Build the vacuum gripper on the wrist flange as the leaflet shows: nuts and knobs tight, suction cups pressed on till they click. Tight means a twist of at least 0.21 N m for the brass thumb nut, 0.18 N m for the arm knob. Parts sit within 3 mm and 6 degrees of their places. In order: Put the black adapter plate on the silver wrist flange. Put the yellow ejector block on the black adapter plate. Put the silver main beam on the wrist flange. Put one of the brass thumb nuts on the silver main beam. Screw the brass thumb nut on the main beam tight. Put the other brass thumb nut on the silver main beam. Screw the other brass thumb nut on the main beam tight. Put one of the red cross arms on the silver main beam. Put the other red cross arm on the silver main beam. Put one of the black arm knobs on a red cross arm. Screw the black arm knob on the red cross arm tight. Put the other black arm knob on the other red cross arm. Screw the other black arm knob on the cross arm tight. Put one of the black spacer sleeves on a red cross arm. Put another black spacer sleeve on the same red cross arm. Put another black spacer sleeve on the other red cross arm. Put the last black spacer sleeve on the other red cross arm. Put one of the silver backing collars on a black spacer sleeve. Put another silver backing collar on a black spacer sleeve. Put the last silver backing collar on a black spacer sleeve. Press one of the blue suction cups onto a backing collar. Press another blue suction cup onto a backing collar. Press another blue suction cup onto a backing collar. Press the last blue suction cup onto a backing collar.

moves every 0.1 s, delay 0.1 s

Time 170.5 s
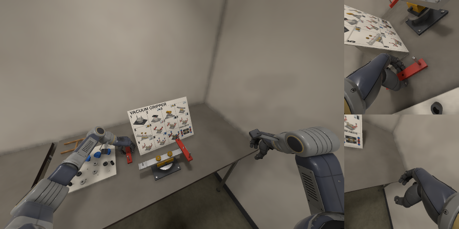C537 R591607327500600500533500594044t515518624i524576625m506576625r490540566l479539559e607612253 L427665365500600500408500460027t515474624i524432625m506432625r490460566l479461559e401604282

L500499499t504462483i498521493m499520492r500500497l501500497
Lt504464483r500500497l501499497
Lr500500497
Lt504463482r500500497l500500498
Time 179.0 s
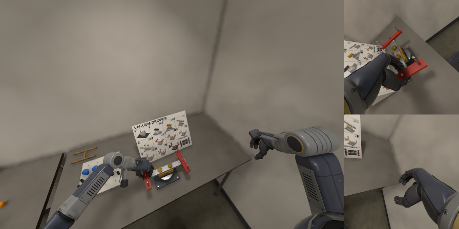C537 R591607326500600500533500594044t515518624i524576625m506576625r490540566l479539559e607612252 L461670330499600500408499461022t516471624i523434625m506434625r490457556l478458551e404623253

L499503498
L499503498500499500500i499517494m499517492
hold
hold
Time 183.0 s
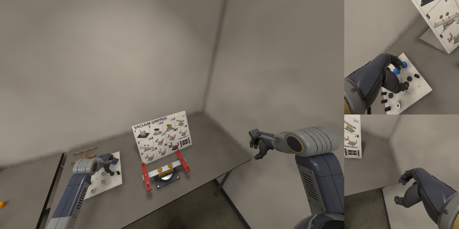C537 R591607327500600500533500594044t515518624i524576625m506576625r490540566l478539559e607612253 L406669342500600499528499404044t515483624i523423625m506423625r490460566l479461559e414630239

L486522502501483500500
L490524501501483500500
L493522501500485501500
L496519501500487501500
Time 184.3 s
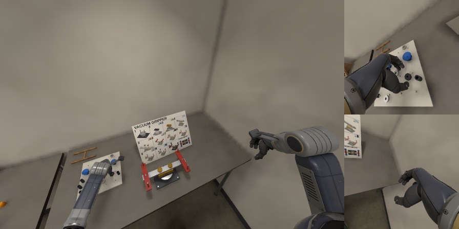C537 R591608327500600500533500594044t515518624i524576625m506576625r490540566l478539559e607612253 L399686344499600499562500422044t515483624i523423625m506423625r490460566l479461559e420633244

L499514498t500496500i500501500m500502500r499500500l500500501
L500513499t501484496i500509499m500508498r500500499l500500499
L500510499t499507502i500499501m500498502r500500501l500500501
L500507499
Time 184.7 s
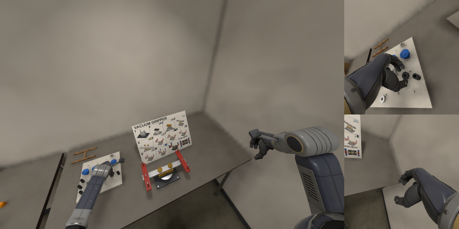C537 R591608327500600500533500594044t515518624i524576625m506576625r490540566l478539559e607612253 L399692343499600499562500422028t516472623i523428625m506429624r490460565l479461559e421633244

L500504498t499512502m500496501
Lt500504500m500499500
hold
hold
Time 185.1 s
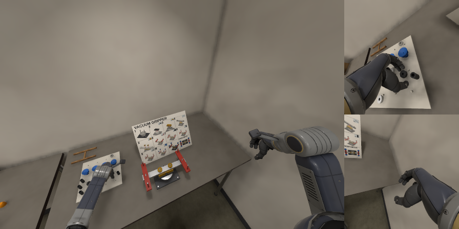C537 R591608327500600500533500594044t515518624i524576625m506576625r490540566l478539559e607612252 L399694343499600499562500422038t515480624i523427625m506426625r490460566l479461560e421633244

Lt500495500i500504500m500504500
Lt500488500i500512500m500512500
Lt500488500i500512500m500512500
Lt500497499i500502499m500502499
Lt501494498i500503498m500502498r500500498l500500498
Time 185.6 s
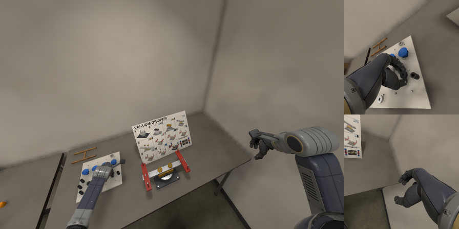C537 R591608327500600500533500594044t515518624i524576625m506576625r490540566l478539559e607612252 L399694343499600499562500422019t514471625i524436626m506437626r490460566l479461560e421633244

Lt502488497i499506498m500504498r500500497
Lt502488497m500505498r500500497l501500497
Lt501488497i499507498m499505498r500500497
Li499509498r500500497l501499498
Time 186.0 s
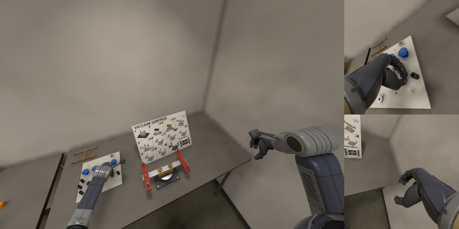C537 R591608327500600500533500594044t515518624i524576625m506576625r490540566l478539559e607612252 L399694343499600499562500422017t515469624i524435625m507437624r490460563l479461557e421633244

Lr500500497l500500498
Lt502488497i499508498r500500497l500500498
L500499499
L500493499r500499497l500499498e495499499
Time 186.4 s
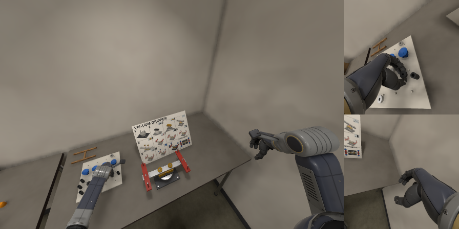C537 R591608327500600500533500594044t515518624i524576625m506576625r490540566l478539559e607612252 L399694343499600499562500422017t514469624i524436625m506438624r490460559l479460554e421633244

L500484499
L499473499500502499500
L499463499500504499500r499499499l500499498
L502455500500504500500
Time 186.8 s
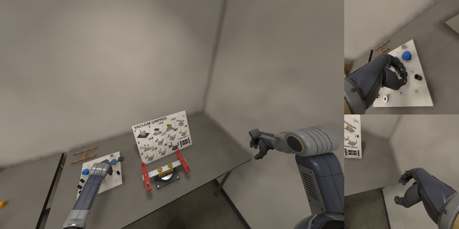C537 R591607326500600500533500594044t515518624i524576625m506576625r490540566l478539559e607612253 L399685343500600499560500420017t514469624i524436625m506438624r490459557l478459552e420633243

L506452500500505500500e488494503
L514453501500505500500r500498499e486493506
L523456502500505500500e488494510
L534464503500505500500e492496513
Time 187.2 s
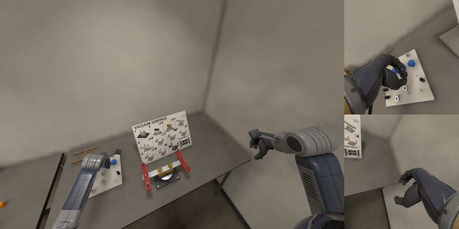C537 R591607327500600500533500594044t515518624i524576625m506576625r490540566l478539559e607612253 L404664344499600500555500416017t514469624i524436625m506438624r490457556l478458551e416631244

L541473503500505500500e496497515
L546484503499505500500e500498516
L549492503499505499500e503498517
L550496504500505499500e504498518
